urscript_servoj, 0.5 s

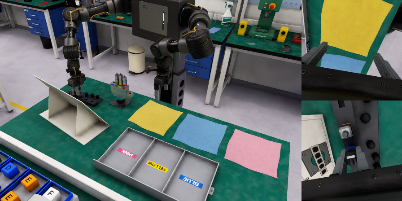R joints 84 28 -124 81 -52 0 44, 546 -288 64, 0 0 -100, -98 -18 0, 21. L joints 93 35 -117 137 -70 -16 109, 351 236 182, 0 0 -100, -98 -18 0, 110. Torso joints 888. Base. Camera 1250 853 924, -64 -49 -59, -62 79 1
servoj([1.4688, 0.4966, -2.1722, 1.4156, -0.9148, 0.0003, 0.7701]) # right
rq_move(207) # right
servoj([1.6280, 0.6026, -2.0377, 2.3906, -1.2251, -0.2795, 1.9042]) # left
rq_move(0) # left
set_torso([0.888])
set_base([0.000, 0.000, 0.0000])

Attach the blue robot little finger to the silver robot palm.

servoj([1.6125, 0.5557, -2.1174, 1.5693, -1.0457, 0.0328, 0.8352]) # right
rq_move(255) # right
